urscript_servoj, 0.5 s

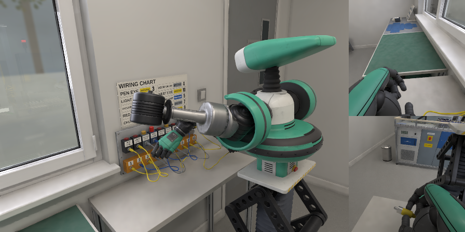R joints 87 37 -117 87 -77 103 66, 353 -275 76, -5 -52 -85, -99 10 -1, 3, tips 18 33 106, 18 58 108, 6 45 64, -10 41 57, -22 42 51. L joints 130 63 -136 144 -117 110 11, 354 314 249, 51 14 -85, 27 -96 0, 14, tips 17 -26 106, 18 -68 108, 7 -44 75, -10 -40 66, -22 -39 59. Torso joints 322. Base. Camera -371 810 666, 74 -61 -27, -65 -76 -5
servoj([1.5221, 0.6406, -2.0478, 1.5155, -1.3371, 1.7986, 1.1542]) # right
rq_move(248) # right
set_thumb([0.018, 0.033, 0.106]) # right
set_index([0.018, 0.058, 0.108]) # right
set_middle([0.006, 0.045, 0.064]) # right
set_ring([-0.010, 0.041, 0.057]) # right
set_little([-0.022, 0.042, 0.051]) # right
servoj([2.2676, 1.0977, -2.3710, 2.5100, -2.0375, 1.9140, 0.1948]) # left
rq_move(217) # left
set_thumb([0.017, -0.026, 0.106]) # left
set_index([0.018, -0.068, 0.108]) # left
set_middle([0.007, -0.044, 0.075]) # left
set_ring([-0.010, -0.040, 0.066]) # left
set_little([-0.022, -0.039, 0.059]) # left
set_torso([0.322])
set_base([0.000, 0.000, 0.0000])

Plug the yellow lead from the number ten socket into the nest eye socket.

servoj([1.6022, 0.5642, -2.0400, 1.6566, -1.4219, 1.8624, 1.0955]) # right
rq_move(255) # right
set_thumb([0.019, 0.037, 0.105]) # right
set_index([0.020, 0.053, 0.105]) # right
set_ring([-0.010, 0.043, 0.056]) # right
set_little([-0.021, 0.042, 0.051]) # right
rq_move(218) # left
set_thumb([0.017, -0.027, 0.106]) # left
set_middle([0.006, -0.044, 0.075]) # left
set_little([-0.021, -0.039, 0.059]) # left
set_base([0.000, 0.000, 0.0001])
